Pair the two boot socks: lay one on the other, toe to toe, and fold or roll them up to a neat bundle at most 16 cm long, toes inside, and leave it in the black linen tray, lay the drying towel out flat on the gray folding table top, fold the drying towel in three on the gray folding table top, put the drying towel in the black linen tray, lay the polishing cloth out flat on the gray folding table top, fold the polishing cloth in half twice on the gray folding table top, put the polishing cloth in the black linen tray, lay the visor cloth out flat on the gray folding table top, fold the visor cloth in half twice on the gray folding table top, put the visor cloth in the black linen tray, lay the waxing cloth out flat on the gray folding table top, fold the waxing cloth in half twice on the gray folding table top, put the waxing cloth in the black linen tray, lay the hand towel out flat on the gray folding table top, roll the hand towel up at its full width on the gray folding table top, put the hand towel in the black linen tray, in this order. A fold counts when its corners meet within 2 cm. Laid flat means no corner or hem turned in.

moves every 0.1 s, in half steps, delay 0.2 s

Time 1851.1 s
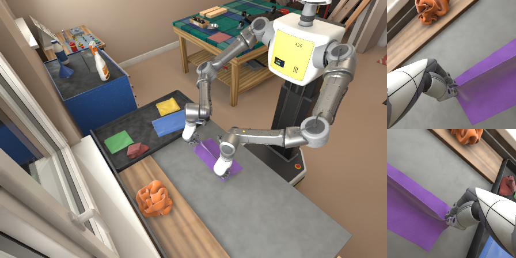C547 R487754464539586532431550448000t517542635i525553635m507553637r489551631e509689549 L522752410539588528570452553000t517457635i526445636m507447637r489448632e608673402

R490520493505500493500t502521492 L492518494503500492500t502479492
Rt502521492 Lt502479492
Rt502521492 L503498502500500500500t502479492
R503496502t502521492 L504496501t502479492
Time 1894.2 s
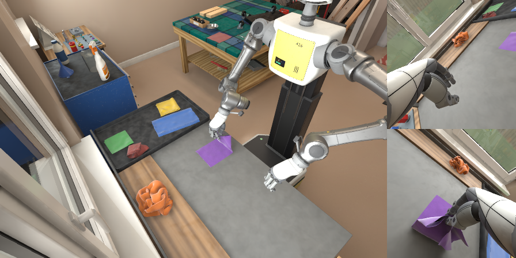C547 R519740459509599510421513441000t517543635i525556636m507555636r489551631e541721553 L570715372499600499596502529030t515472635i524426636m506426635r489426632e679637384

R465518477511500481500t502518494e467462460
R466520479509500484500t502518494e457456470
R465526480510500485500t502517493
R467530481510502485500t502517493
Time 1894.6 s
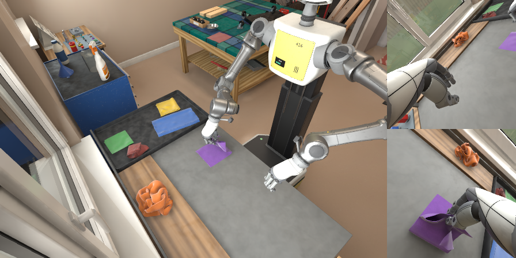C547 R512744454524595521424531443000t517543635i525556636m507555636r489551631e533713544 L571715371499600499596502529030t515472635i524426636m506426635r489426632e679637384

R469532481509502487500t502517493e482462460
R472534480509500487500t502518494e473452462
R471536482510500485500t502518494
R474536484510500485500t502518494
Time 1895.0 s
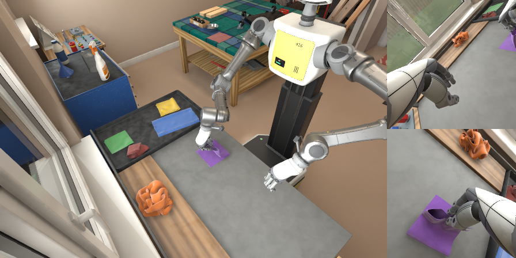C547 R505751449534589529428545447000t517542635i525556636m507555636r489551631e528705536 L571715371499600499596502529030t515472635i524426636m506426635r489426632e679637384

R479530488506500487500t502518494
R486524492504500491500t502518494
R491514499503500495500t502518494
Rt502518494
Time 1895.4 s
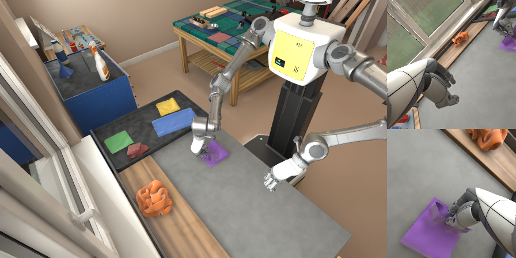C547 R501758446544582536434557451000t517543635i525556636m507555636r489551631e527696526 L570715371499600499596502529030t515472635i524426636m506426635r489426632e679637384

Rt502518494
Rt502518494
Rt502518494
Rt502517493
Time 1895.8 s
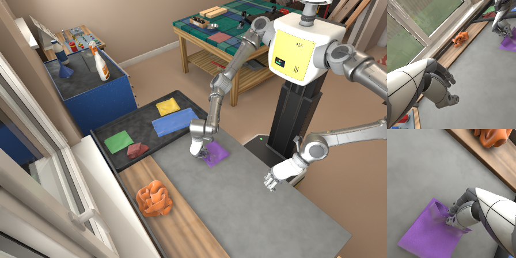C547 R500759446545581537435558451000t517543635i525556636m507555636r489551631e527694522 L571715372499600499596502529030t515472635i524426636m506426635r489426632e679637384

Rt502517493
R499498502499500502500t501513495i498492497m499497498r500503501
R496498499498500503500t499500498i500504500m500508499r500508500
R492496497495500507500t498488499i499509498m500516500r500519501
R491494496492500511500t498485499i500517500m500513499r500516500
R492494497490500515500t498485500i500516499m500512500r500509499
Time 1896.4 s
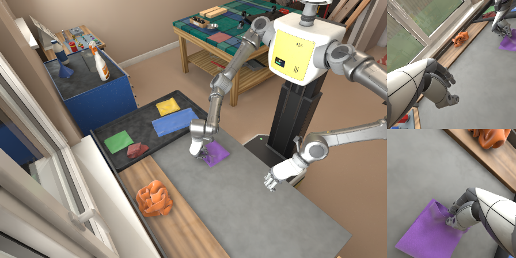C547 R499759445544583536434556451000t517543634i525558636m507558635r489556631e527694522 L571715372499600499596502529030t515472635i524426636m506426635r489426632e679637384

R494496498486500517500t499493500i500510500m500506500r500507499
R496498499486500517500i500503500
R496498499487500518500
R496500499487500518500
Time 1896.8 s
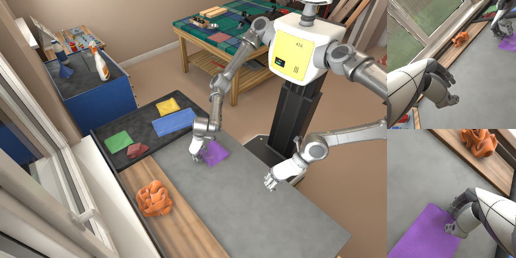C547 R497759443534590528428544446030t515527634i525574635m507573635r489571631e527697527 L571715372499600499596502529030t515472635i524426636m506426635r489426632e679637384

R498502499486500517500t500501500
R500502500486500517500e502516526
R499502502487500518500
R496502502487500518500
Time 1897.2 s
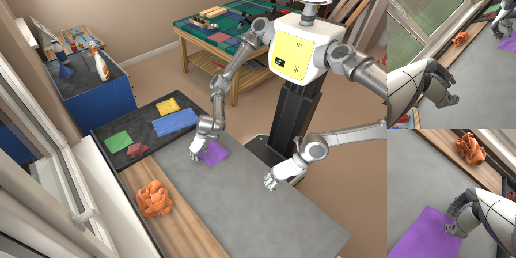C547 R495760442522596519423529443030t515527634i525574635m507574635r489574631e527702533 L571715372499600499596502529030t515472635i524426636m506426635r489426632e679637384

R497506500487500518500
R499506502486500517500
R499508502486500517500
R499506502488500516500
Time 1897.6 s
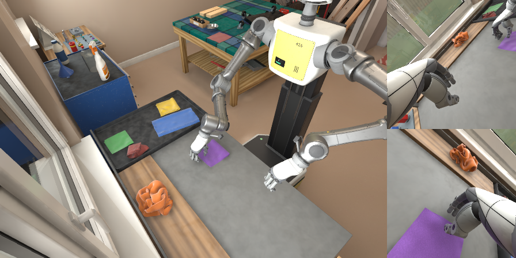C547 R494761441509599510421514441029t515528634i525574635m507574635r489574631e528706539 L571715372499600499596502529030t515472635i524426636m506426635r489426632e679637384

R499506502491500513500
hold
hold
hold
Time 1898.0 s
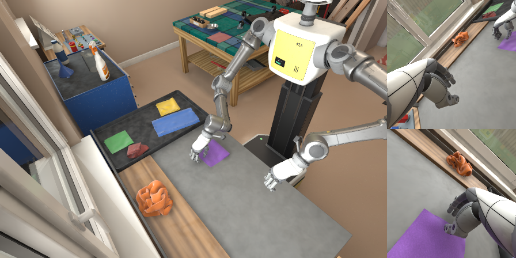C547 R493763441499600503420501440029t515528634i525574635m507574635r489574631e530710543 L571715372499600499596502529030t515472635i524426636m506426635r489426632e679637384

R500490503
R500478503
R500468503
R503464502
R507462507
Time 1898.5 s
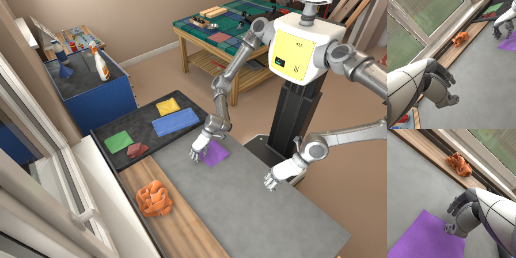C547 R493761441499600502420501440029t515528634i525574635m507574635r489574631e530710543 L571715372499600499596502529030t515472635i524426636m506426635r489426632e679637384

R510464510
R517466517e490498510
R522468521
R522476521
